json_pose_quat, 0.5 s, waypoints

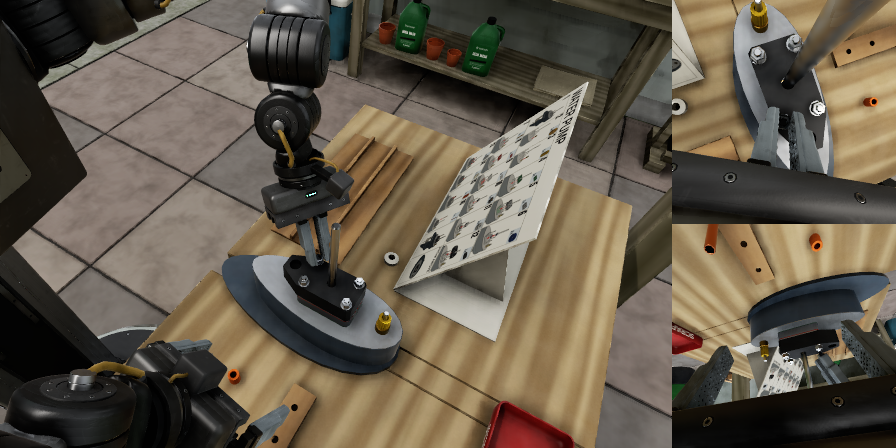R 469 -9 992, 17 56 -81, -96 29 0, 110. L 479 213 950, 32 -30 -90, -67 -74 0, 12. Base. Camera 602 -128 1468, -18 61 -77, 94 34 5
{"right": {"position": [0.469, -0.009, 0.992], "rotation": [0.249, -0.565, 0.765, 0.185], "gripper": 0.110}, "left": {"position": [0.479, 0.213, 0.950], "rotation": [0.083, 0.909, -0.351, 0.210], "gripper": 0.012}, "base": [0.000, 0.000, 0.000]}

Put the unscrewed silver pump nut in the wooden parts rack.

{"right": {"position": [0.468, -0.009, 0.992]}, "left": {"position": [0.479, 0.213, 0.951], "rotation": [0.039, 0.961, -0.162, 0.221], "gripper": 0.000}, "base": [0.000, 0.000, 0.001]}
